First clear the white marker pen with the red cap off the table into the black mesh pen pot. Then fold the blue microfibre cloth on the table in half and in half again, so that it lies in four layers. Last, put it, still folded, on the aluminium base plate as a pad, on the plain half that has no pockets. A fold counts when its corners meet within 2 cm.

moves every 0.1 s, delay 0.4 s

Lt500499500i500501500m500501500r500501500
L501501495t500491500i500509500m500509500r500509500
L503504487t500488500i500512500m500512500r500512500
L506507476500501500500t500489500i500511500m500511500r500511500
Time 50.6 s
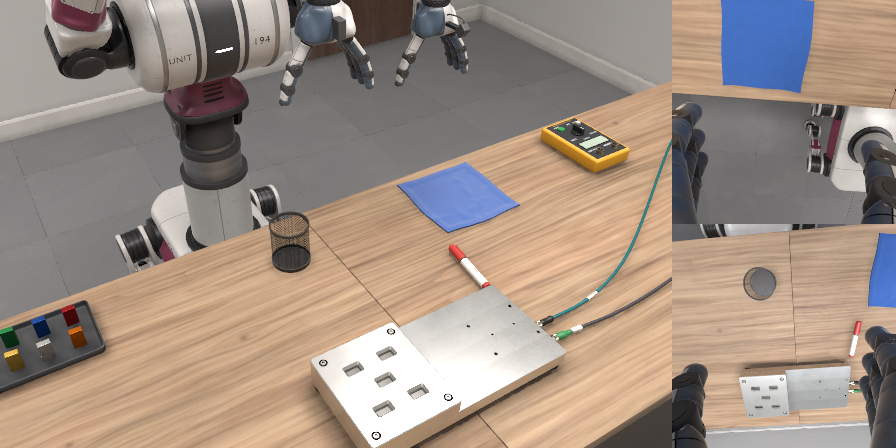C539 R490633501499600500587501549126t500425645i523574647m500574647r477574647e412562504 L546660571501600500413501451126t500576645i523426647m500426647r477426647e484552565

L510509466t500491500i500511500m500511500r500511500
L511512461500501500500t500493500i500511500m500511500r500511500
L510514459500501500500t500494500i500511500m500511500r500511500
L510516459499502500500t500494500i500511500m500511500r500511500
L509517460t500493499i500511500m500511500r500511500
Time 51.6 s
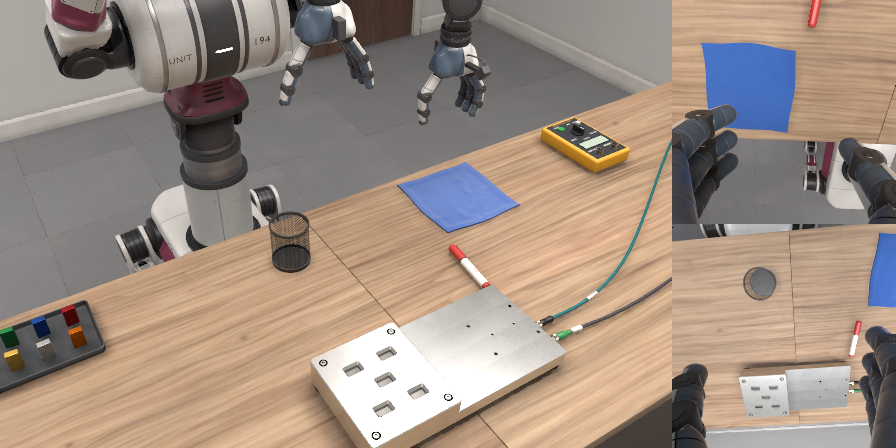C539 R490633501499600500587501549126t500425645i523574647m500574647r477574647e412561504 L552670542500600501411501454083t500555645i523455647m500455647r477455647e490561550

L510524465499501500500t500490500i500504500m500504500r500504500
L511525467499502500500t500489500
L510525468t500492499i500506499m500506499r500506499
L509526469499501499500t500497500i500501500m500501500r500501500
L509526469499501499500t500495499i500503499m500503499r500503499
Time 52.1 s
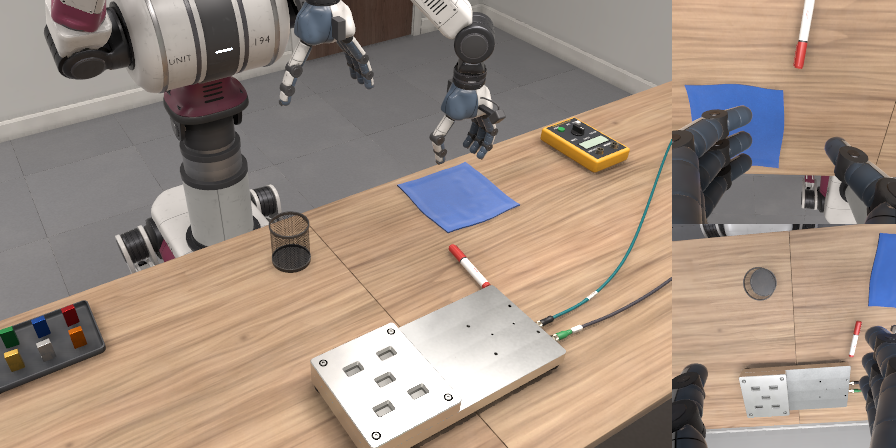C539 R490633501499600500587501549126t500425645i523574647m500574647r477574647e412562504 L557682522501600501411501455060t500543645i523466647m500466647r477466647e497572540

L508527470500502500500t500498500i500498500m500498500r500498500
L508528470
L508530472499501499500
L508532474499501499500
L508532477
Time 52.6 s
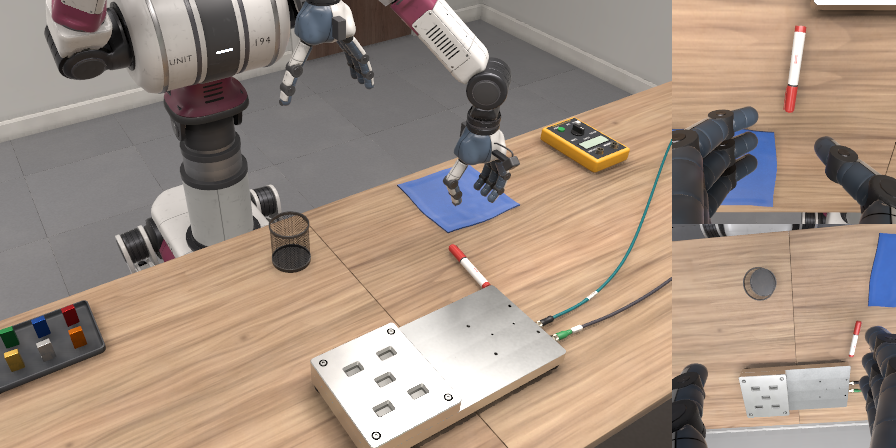C539 R490633501499600500587501549126t500425645i523574647m500574647r477574647e412562504 L562695505501600501409501458046t500534645i523471646m500471646r477471646e505585531

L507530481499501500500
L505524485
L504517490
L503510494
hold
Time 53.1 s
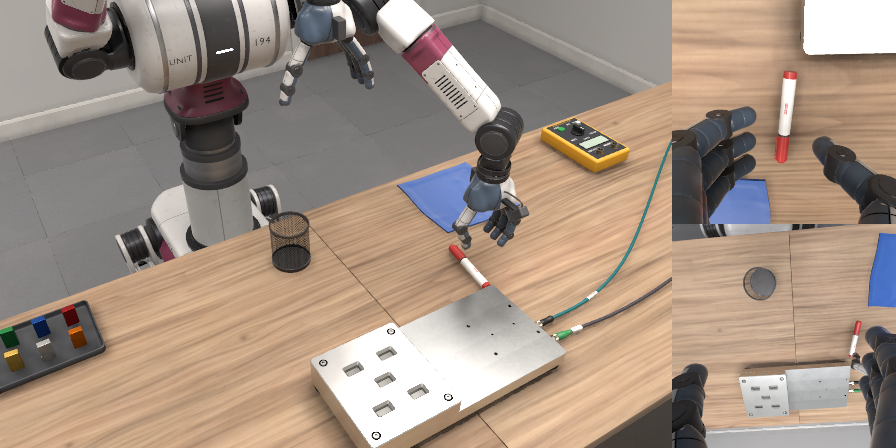C539 R490633501499600500587501549126t500425645i523574647m500574647r477574647e412562504 L565712492500600501408501460047t500533645i523469646m500469646r477469646e511604524

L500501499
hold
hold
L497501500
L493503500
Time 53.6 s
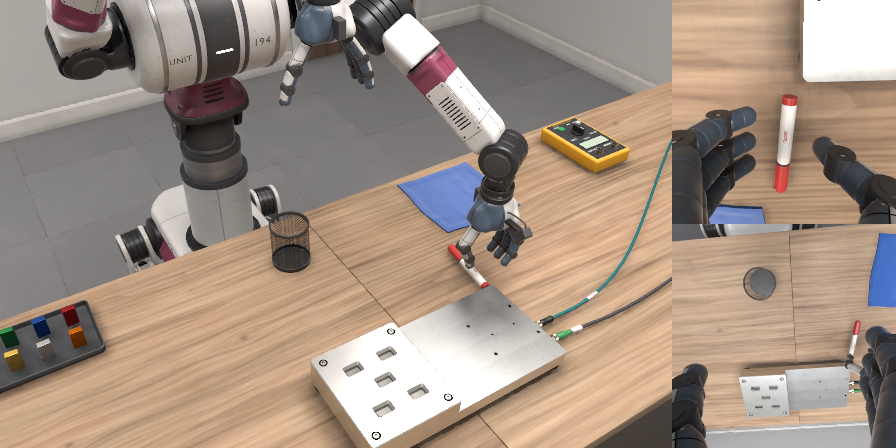C539 R490633501499600500587501549126t500425645i523574647m500574647r477574647e412562504 L567718488500600500408501460047t500533645i523469646m500469646r477469646e514612523

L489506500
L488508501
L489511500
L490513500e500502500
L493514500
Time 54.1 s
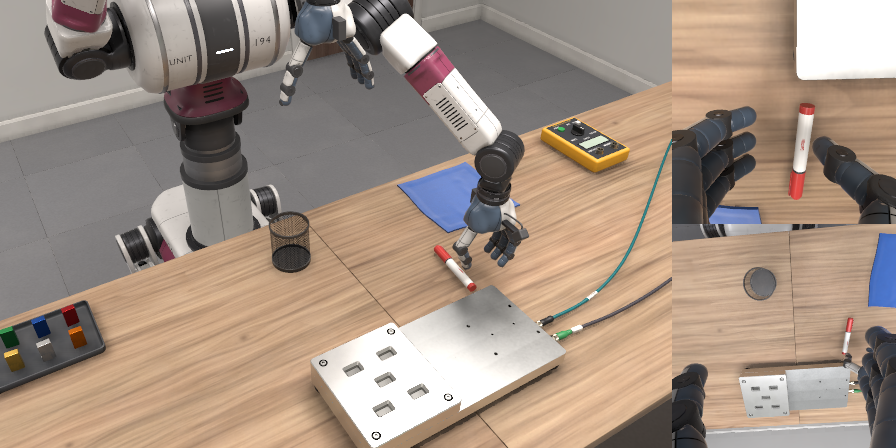C539 R490633501499600500587501549126t500425645i523574647m500574647r477574647e412562504 L565719488501600500408501460047t500533645i523469646m500469646r477469646e513612523

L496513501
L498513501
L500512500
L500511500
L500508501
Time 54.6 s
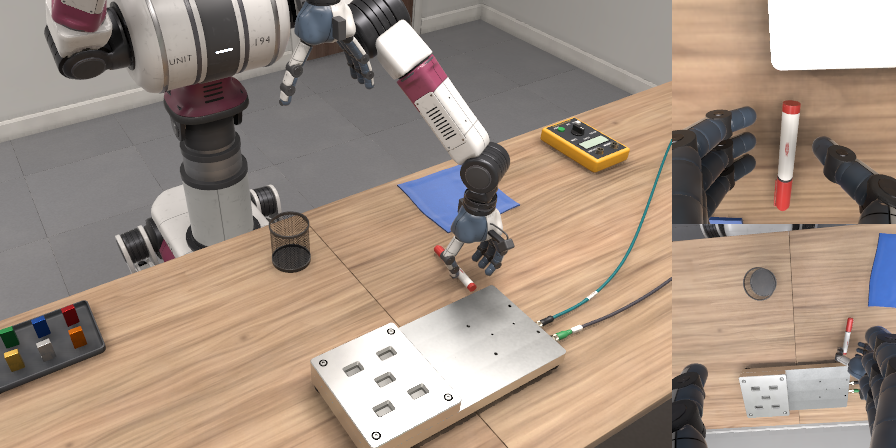C539 R490633501499600500587501549126t500425645i523574647m500574647r477574647e412562504 L560725488501600500408501460047t500533645i523469646m500469646r477469646e512613522

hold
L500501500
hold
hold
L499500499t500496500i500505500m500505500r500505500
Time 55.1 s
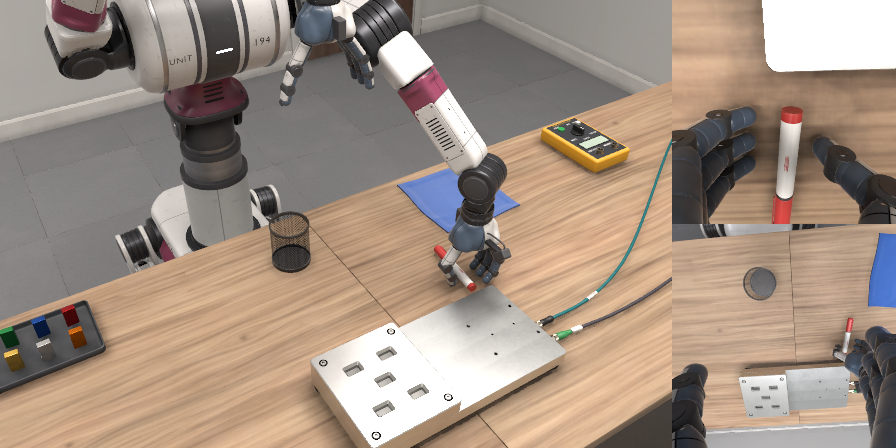C539 R490633501499600500587501549126t500425645i523574647m500574647r477574647e412562504 L560731488500600500408501460047t500533645i523469646m500469646r477469646e513617522

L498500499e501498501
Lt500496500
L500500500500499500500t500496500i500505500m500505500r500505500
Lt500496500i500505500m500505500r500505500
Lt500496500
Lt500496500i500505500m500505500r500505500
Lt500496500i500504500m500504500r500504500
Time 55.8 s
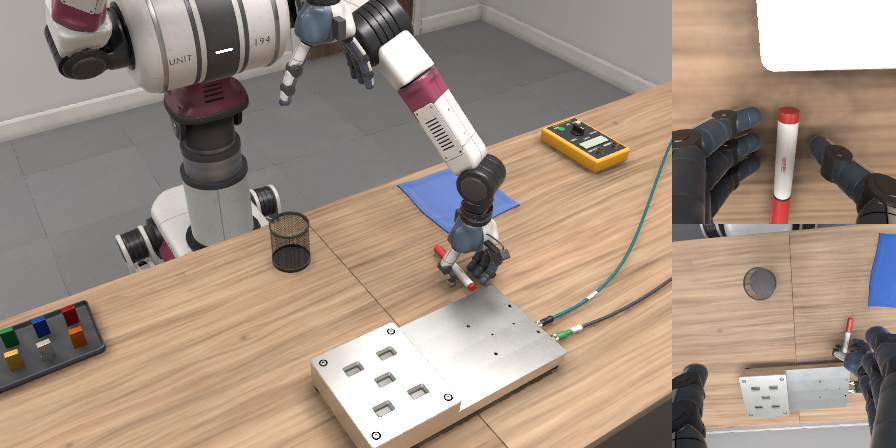C539 R490633501499600500587501549126t500425645i523574647m500574647r477574647e412562504 L559731488500600500408501460039t500530645i523473646m500473646r477473646e514617522

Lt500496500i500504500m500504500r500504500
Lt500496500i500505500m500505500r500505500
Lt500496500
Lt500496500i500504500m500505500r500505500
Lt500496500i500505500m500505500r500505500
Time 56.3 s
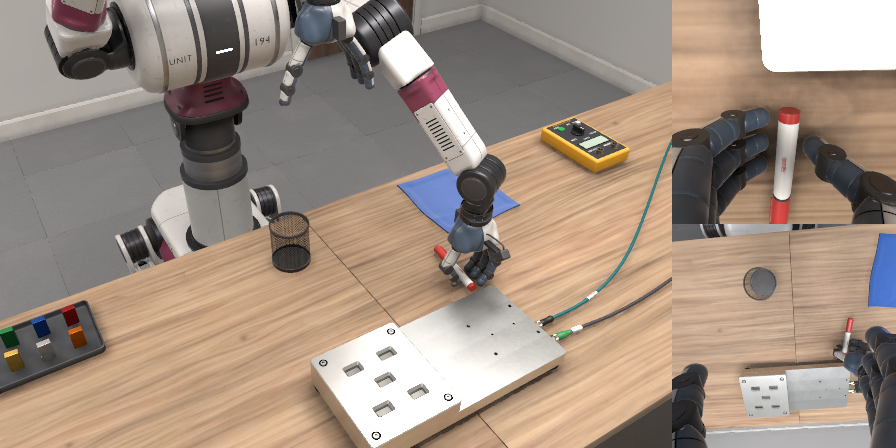C539 R490633501499600500587501549126t500425645i523574647m500574647r477574647e412562504 L559731488500600500409501459027t500525645i523480646m500480646r477480646e514617522

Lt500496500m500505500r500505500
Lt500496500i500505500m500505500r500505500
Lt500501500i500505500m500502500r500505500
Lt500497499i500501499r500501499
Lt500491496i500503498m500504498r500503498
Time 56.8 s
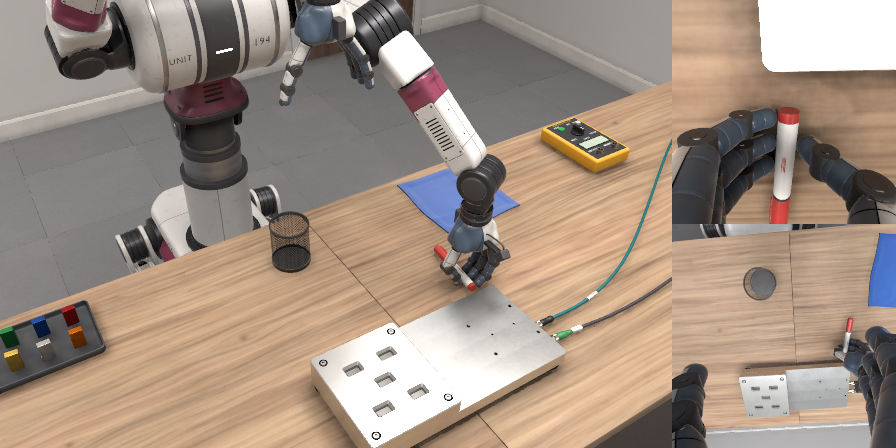C539 R490633501499600500587501549126t500425645i523574647m500574647r477574647e412562504 L559731488500600500409501459016t500519645i523486646m500486646r477486646e514617522

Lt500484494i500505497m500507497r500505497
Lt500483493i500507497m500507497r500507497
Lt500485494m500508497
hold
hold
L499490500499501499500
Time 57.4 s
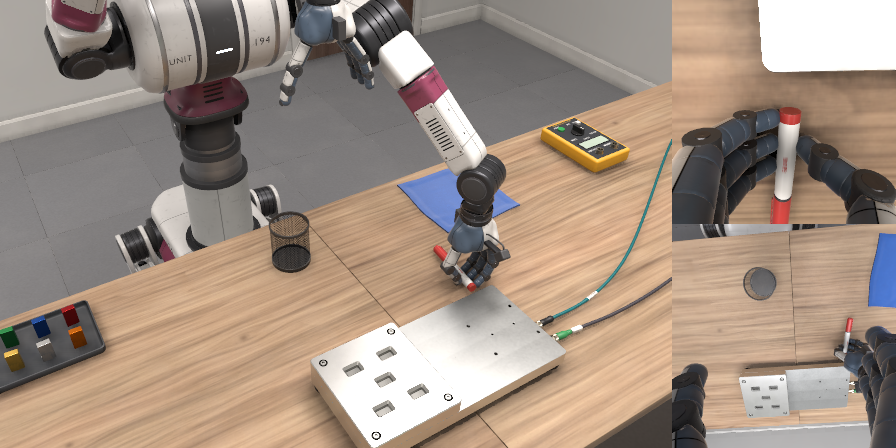C539 R490633501499600500587501549126t500425645i523574647m500574647r477574647e412562504 L559731488500600500409501459012t500518644i523488646m500488646r477488646e514617522

L499479501498502499500
L498470502497503499500
L497467504496504499500
L496466504492507498500
L492467504488510499500
L488468505487511499500
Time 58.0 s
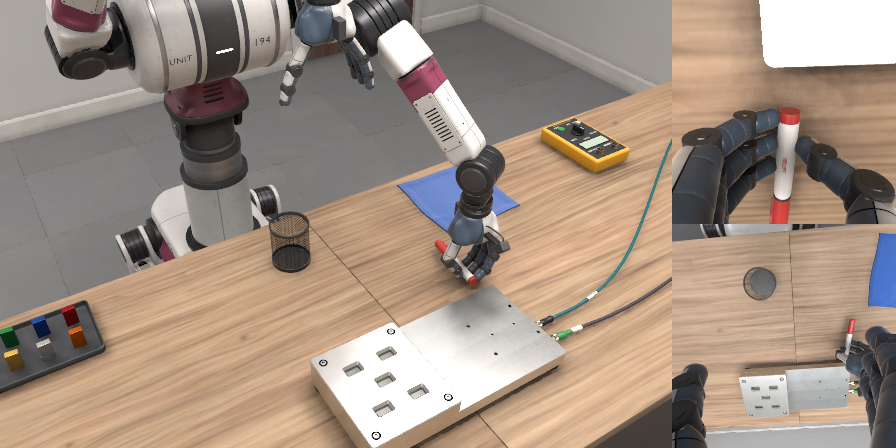C539 R490633501499600500587501549126t500425645i523574647m500574647r477574647e412562504 L559725488502600498408501461012t500518644i523488646m500488646r477488646e513613522

L484469506487511500500
L480471507487511500500
L478473507486511500500
L475475508486511499500
L473477508487512499500
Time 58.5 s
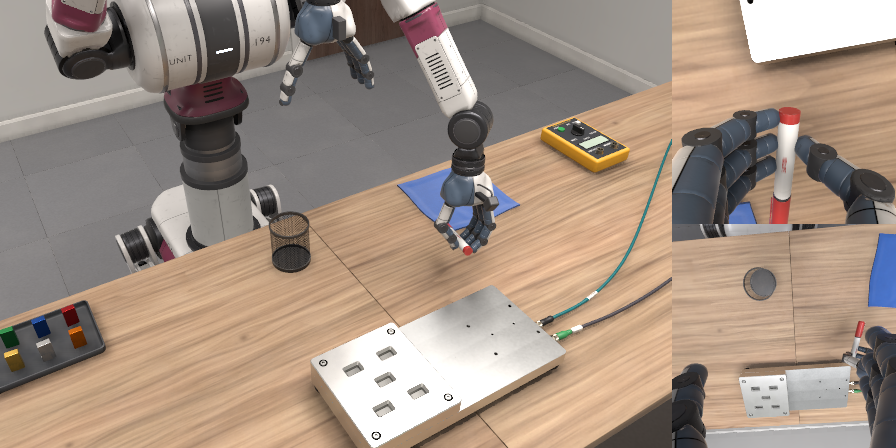C539 R490633501499600500587501549126t500425645i523574647m500574647r477574647e412562504 L555708490503598480403498476012t500517644i523488646m500488646r477488646e515591532

L471478507487512500500
L471480506487511500500
L470482506486511500500
L470484506486512500500
L470487506486512500500
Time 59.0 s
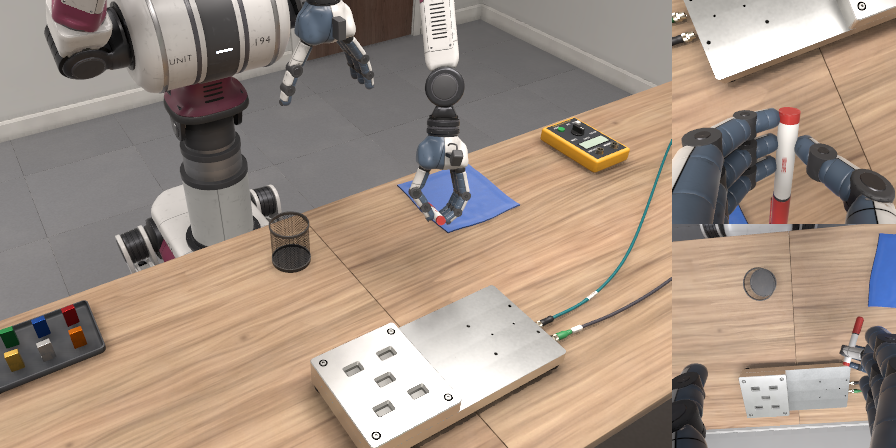C539 R490633501499600500587501549126t500425645i523574647m500574647r477574647e412562504 L542694493498590456400496498012t500517644i523488646m500488646r477488646e530575557

L470489507487511500500
L471491507487511502500
L471493506488512504500
L472494506488513506500
L471495506489513507500
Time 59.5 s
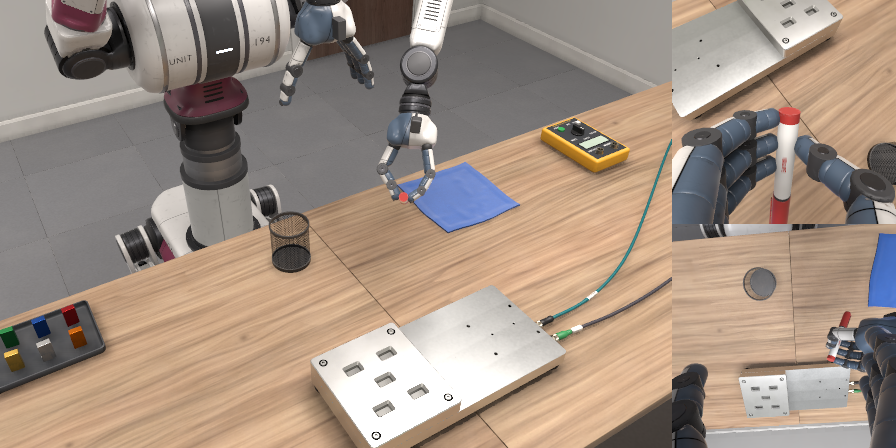C539 R490633501499600500587501549126t500425645i523574647m500574647r477574647e412562504 L526685496487576437402499519012t500517644i523488646m500488646r477488646e549581582

L471494505489513507500
L470494504489513507500
L469495504489512507500
L468496504489512508500
L467497505488513508500
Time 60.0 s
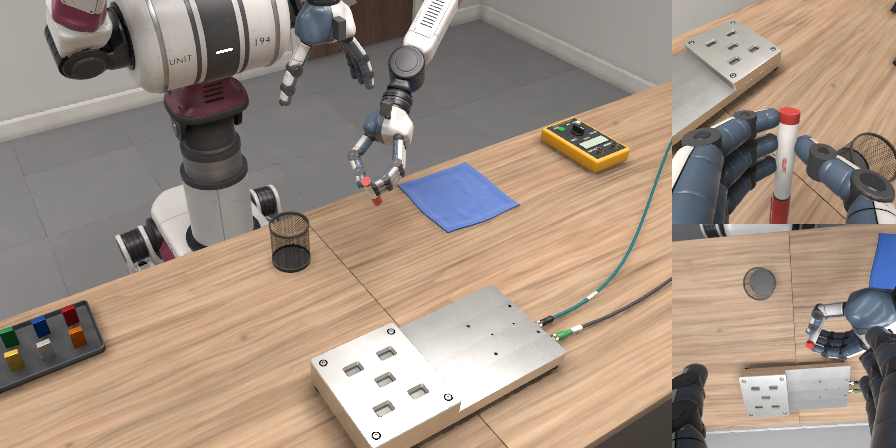C539 R490633501499600500587501549126t500425645i523574647m500574647r477574647e412562504 L510681499466560427409498540012t500517644i523488646m500488646r477488646e561599598

L466498505488513507500
L465499505489513507500
L465499505489512507500
L467501504490511507500
L470503504492509507500
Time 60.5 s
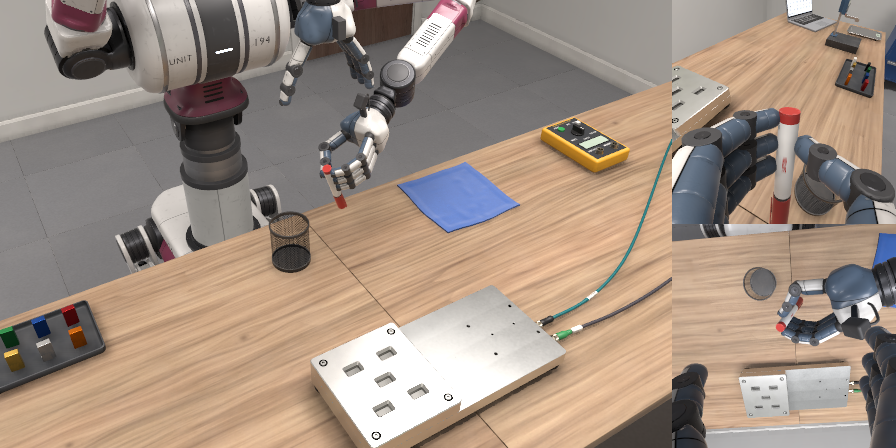C539 R490633501499600500587501549126t500425645i523574647m500574647r477574647e412562504 L492678502444539427420497560011t500517644i523488646m500488646r477488646e566620603

L475504503495507505500
L481504502497505504500
L489503501
hold
hold
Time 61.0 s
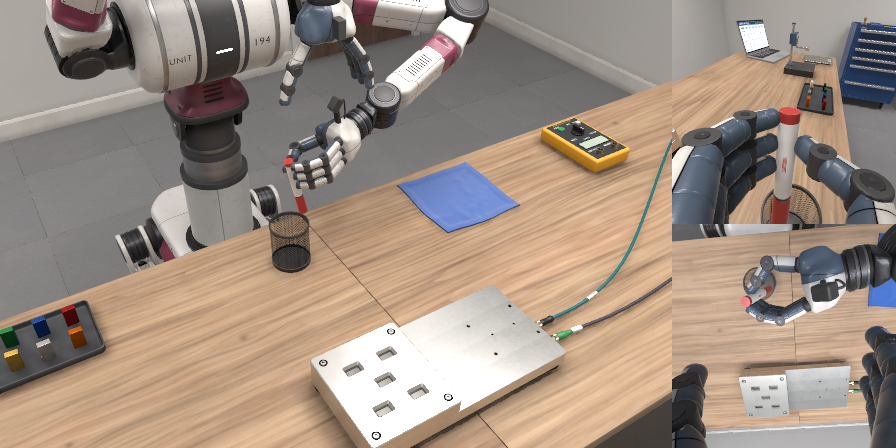C539 R490633501499600500587501549126t500425645i523574647m500574647r477574647e412562504 L475678504427521435433500574011t500517644i523488646m500488646r477488646e566643602

hold
L500504500
L500510500
L500515500
L500519500
L500521500
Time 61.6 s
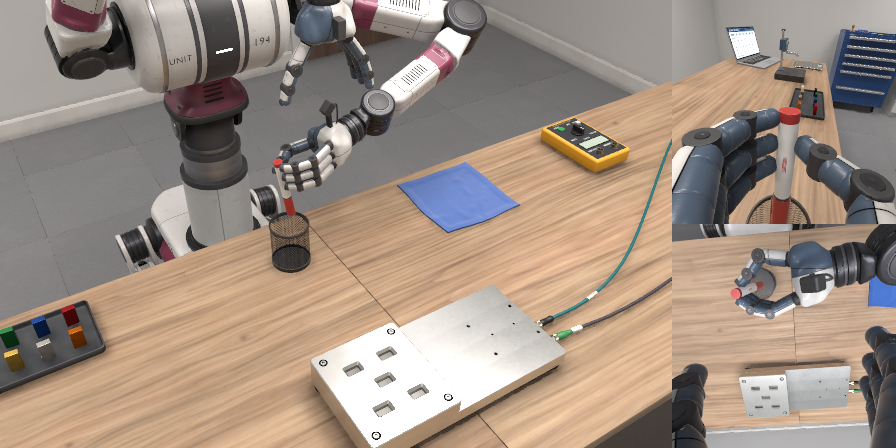C539 R490633501499600500587501549126t500425645i523574647m500574647r477574647e412562504 L471679505425518437436500577011t500517644i523488646m500488646r477488646e565648600

L499523500
L499524500
L499524500
L499522500
L499520501
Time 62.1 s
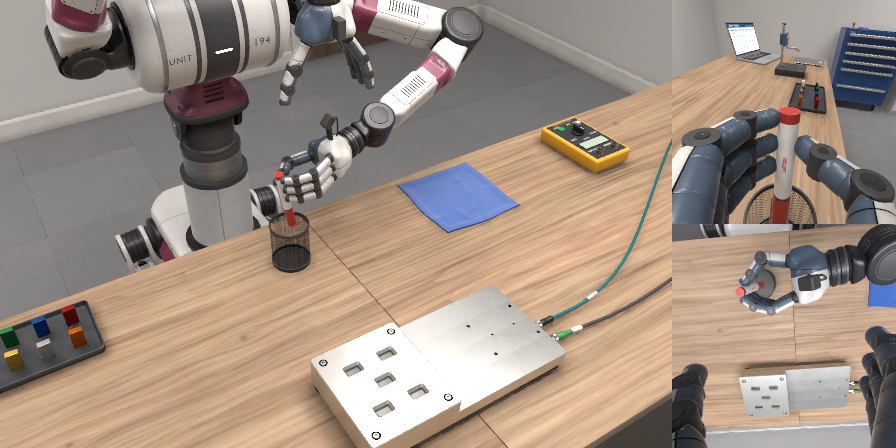C539 R490633501499600500587501549126t500425645i523574647m500574647r477574647e412562504 L471687505424518437436500577011t500517644i523488646m500488646r477488646e564655601

L500515501
L501510500
L500505500
hold
hold
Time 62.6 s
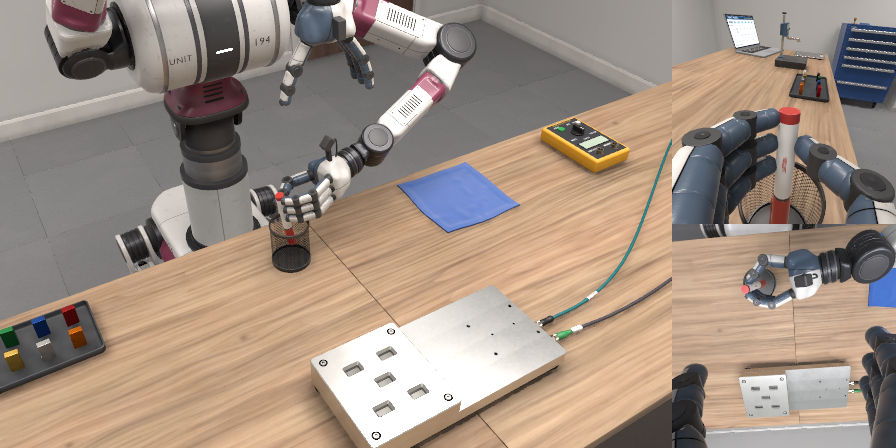C539 R490633501499600500587501549126t500425645i523574647m500574647r477574647e412562504 L471699505425517437436500577011t500517644i523488646m500488646r477488646e561663601

hold
Lt500493498i500504499m500504499r500504499
Lt500499500i500501500m500501500r500501500
Lt500502500i500498500m500498500r500498500
Lt500503500i500497500m500497500r500497500
Lt500503500i500496500m500496500r500496500
Lt500508500i500490500m500489500r500490500
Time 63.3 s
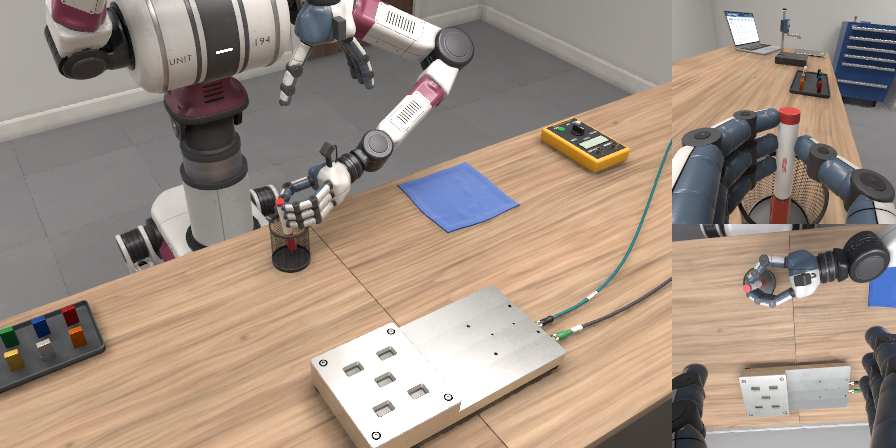C539 R490633501499600500587501549126t500425645i523574647m500574647r477574647e412562504 L471702505425518437436500577012t500517644i523488646m500488646r477488646e560665602

Lt500516500i500483500m500482500r500482500
Lt500512500i500484500
hold
hold
Lt500502500
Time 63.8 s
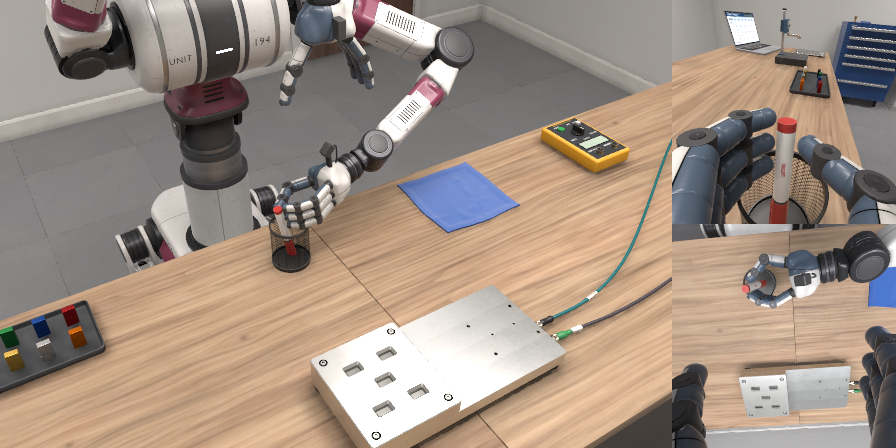C539 R490633501499600500587501549126t500425645i523574647m500574647r477574647e412562504 L471702505425518437436500577021t500522645i523483646m500483647r477483647e560665602

hold
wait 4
L507496504501499499500t500499500m500501500
L515491508502499497500t500495500i500503500m500503500r500503500
L523487513503499496500t500497500m500504500
L529487515505498495500t500496500i500502500m500503500
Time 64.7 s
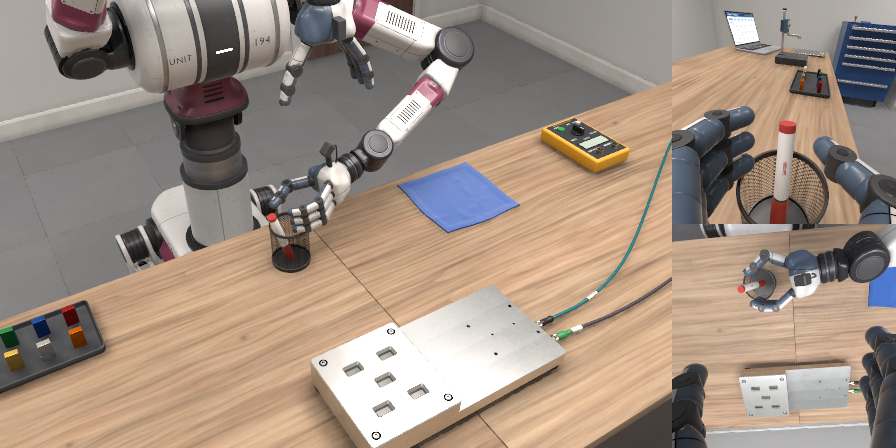C539 R490633501499600500587501549126t500425645i523574647m500574647r477574647e412562504 L471702505425518437436500577049t500534645i523467646m500468647r477468647e560665602

L533491516507495494500t500490498i500506499m500506499r500506499
L534497516509493493500t500497500i500501500m500502500r500501500
L533501515510492493500t500492498i500505499m500505499r500504499
L531502513510492494500t500503501i500500501m500499501r500500501
L529502511510492494500m500499500
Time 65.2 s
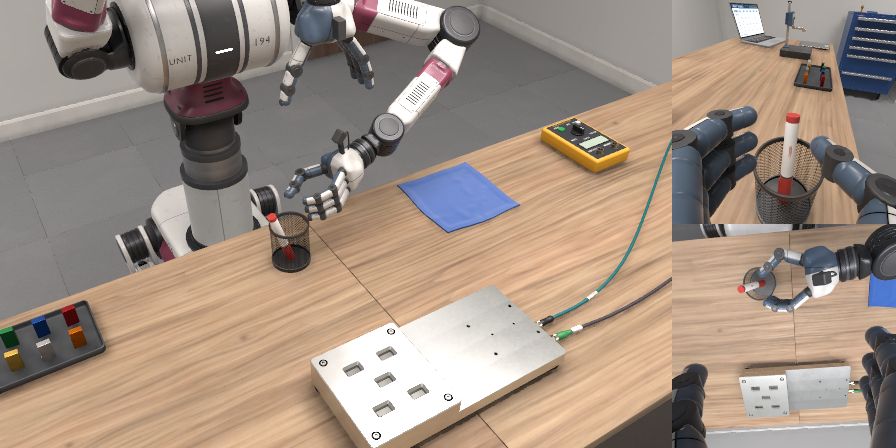C539 R490633501499600500587501549126t500425645i523574647m500574647r477574647e412562504 L480697509427525436434500575043t500531645i523470646m500471647r477470647e564653608

L528503510510492494500
L527503509510492494500
L530505509510491493500m500499500
L534506510511490492500
L536507512512489492500
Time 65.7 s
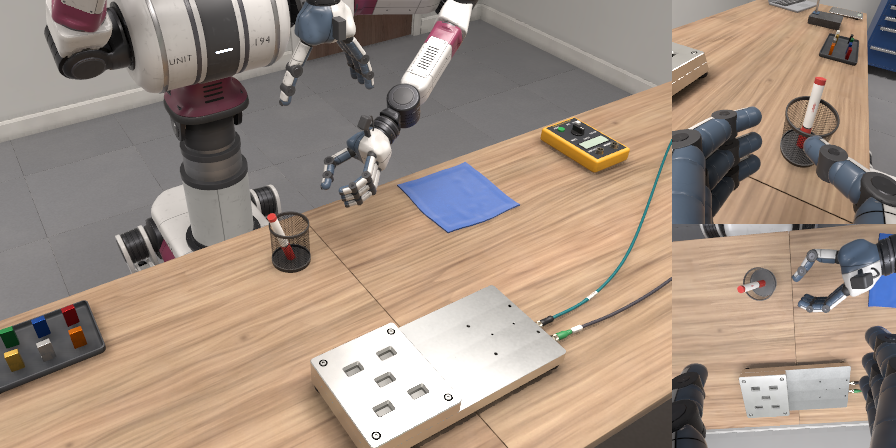C539 R490633501499600500587501549126t500425645i523574647m500574647r477574647e412562504 L497698517441543432423497564036t500527644i523472647m500473647r477473647e565633617

L537507513513489492500
L536507514513489492500
L535507513513489491500
L534507514513489491500
L534507515513489492500
